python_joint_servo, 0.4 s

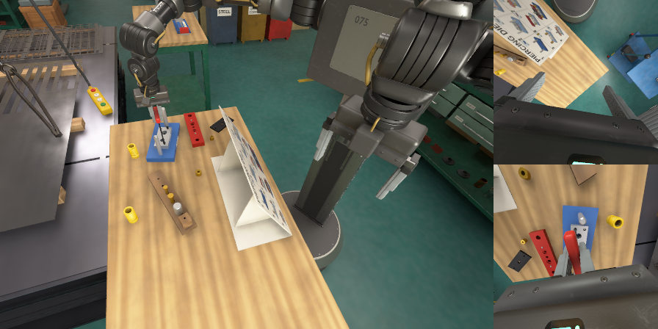R joints 95 61 -119 81 -66 6 -132, 495 -552 1029, 0 -1 -100, 89 -46 1, 15. L joints 122 17 -102 97 -85 31 168, 511 132 1317, 0 0 -100, 0 100 0, 110. Torso joints 918. Base. Camera 845 163 1635, -52 -40 -76, -67 74 6
right.servo_j([1.654, 1.063, -2.073, 1.407, -1.153, 0.100, -2.311])
right.gripper.move(0.015)
left.servo_j([2.134, 0.297, -1.778, 1.685, -1.480, 0.533, 2.927])
left.gripper.move(0.110)
torso.move(0.918)
base.move(0.000, 0.000, 0.000)

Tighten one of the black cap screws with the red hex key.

right.servo_j([1.642, 1.059, -2.074, 1.397, -1.141, 0.101, -2.314])
right.gripper.move(0.000)
left.servo_j([2.133, 0.294, -1.780, 1.679, -1.480, 0.534, 2.924])
